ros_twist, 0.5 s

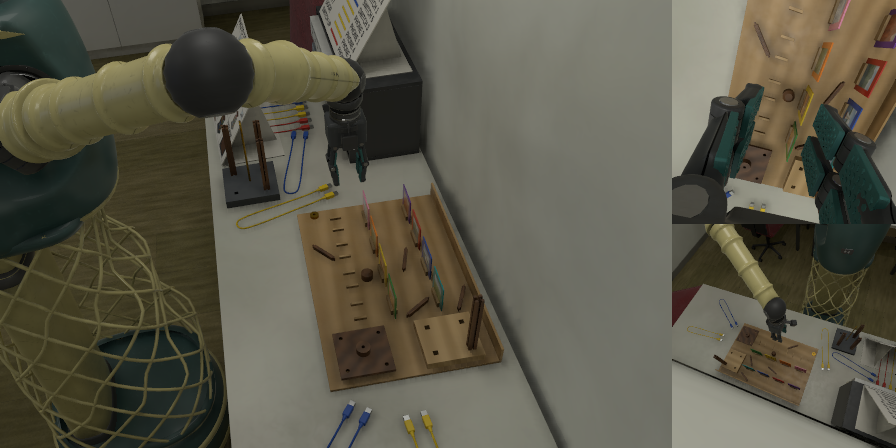R 675 -237 1131, 0 0 -100, 99 -11 0, 45. Base. Camera 367 -1327 2068, 17 70 -70, 96 -29 -5

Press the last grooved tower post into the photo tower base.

twist: {linear: {x: 0.107, y: -0.215, z: -0.005}, angular: {x: 0.01, y: 0.01, z: -0.02}}
gripper: {position: 0.045}
cmd_vel: {linear: {x: 0.000, y: 0.000}, angular: {z: 0.000}}
